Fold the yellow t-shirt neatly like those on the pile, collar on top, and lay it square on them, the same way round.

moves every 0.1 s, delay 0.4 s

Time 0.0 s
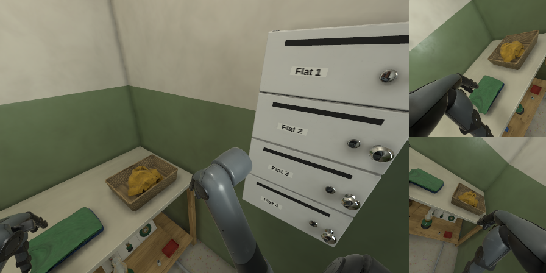C528 R500604340497600502444497583096t517487622i529606624m506607625r482607621e544629283 L387611309500600501554501416096t517513622i529394623m506393625r482393621e408616215 E468528

hold
E510502
E535506
E568511
E598515
E615518
E614518
E595515
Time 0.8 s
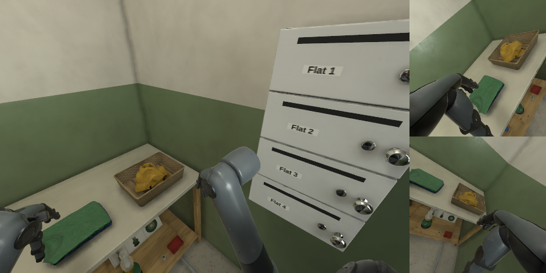C528 R505603340497600502448497585096t517487622i529606624m506607625r482607621e547629281 L391611314500600501551501414096t517513622i529394623m506393625r482393621e408615219 E470528

E562510
hold
hold
hold
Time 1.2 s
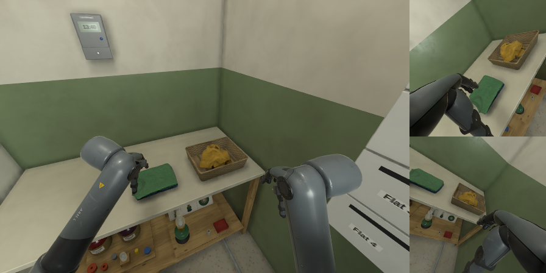C533 R559602326499600503496497600096t517487622i529606624m506607625r482607621e567627253 L447609358500600501502501400096t517513622i529394623m506393625r482393621e416614267 E499533

hold
hold
hold
E501500
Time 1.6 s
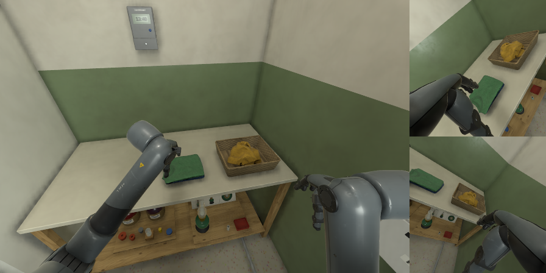C534 R574601316499600504511497599096t517487622i529606624m506607625r482607621e570627243 L468609365500600501486501401096t517513622i529394623m506393625r482393621e423613281 E508534

E514503
E541508
E575514
E605520
E622523
E622523
E605520
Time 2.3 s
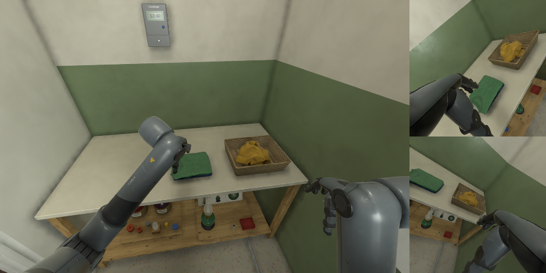C535 R579601311500600504517497598096t517487622i529606624m506607625r482607621e571626239 L477608367500600501480501402096t517513622i529394623m506393625r482393621e426613285 E512535

E574514
hold
hold
hold
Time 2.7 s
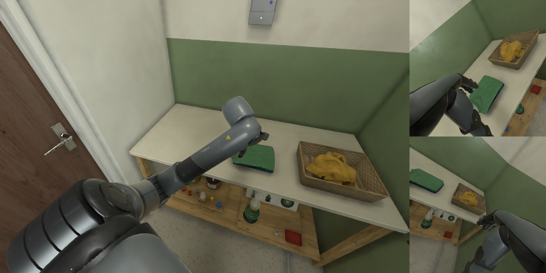C540 R609599267501600503561497579096t517487622i529606624m506607625r482607621e568624207 L544607364501600500437501422096t517513622i529394623m506393625r482393621e462611315 E540540

hold
hold
hold
hold
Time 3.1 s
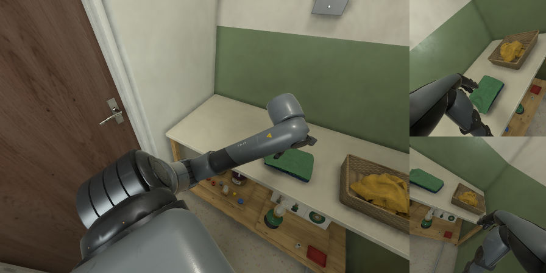C543 R615598240502600503579497561096t517487622i529606624m506607625r482607621e560624192 L577606350501600500419501441096t517513622i529394623m506393625r482393621e485610324 E554543

L489503487
L479505474
L476506469
L477506469
L477507470
L477508471
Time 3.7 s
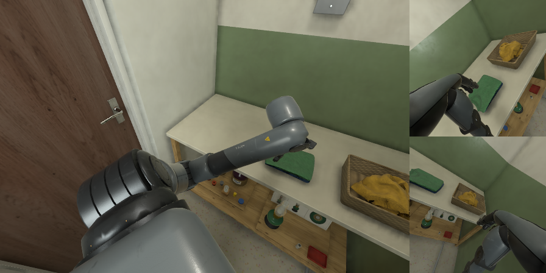C543 R615598239502600503579497561096t517487622i529606624m506607625r482607621e560623191 L575606347501600500419501441096t517513622i529394623m506393625r482393621e483611322 E554543

L476508470
L476507470e485515468
L485503481e497514469
hold
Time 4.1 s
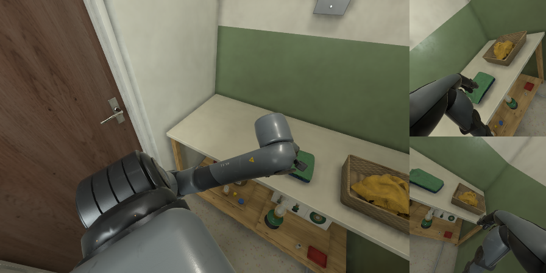C543 R615598239502600503579497561096t517487622i529606624m506607625r482607621e560623192 L564609332501600501419501441096t517513622i529394623m506393625r482393621e474616316 E554543

L501501500
hold
hold
hold
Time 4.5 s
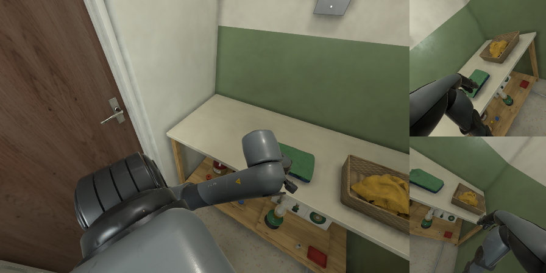C543 R615598239502600503579496561096t517487622i529606624m506607625r482607621e560624192 L557611322501600500419501441096t517513622i529394623m506393625r482393621e468621306 E554543

L499499499
Le502502496
hold
hold
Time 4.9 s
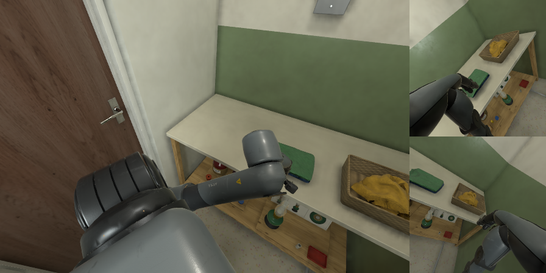C543 R615598239502600503579497561096t517487622i529606624m506607625r482607621e560623191 L557612322501600500419501441096t517513622i529394623m506393625r482393621e468621305 E554543

hold
hold
B500500502
B500500509
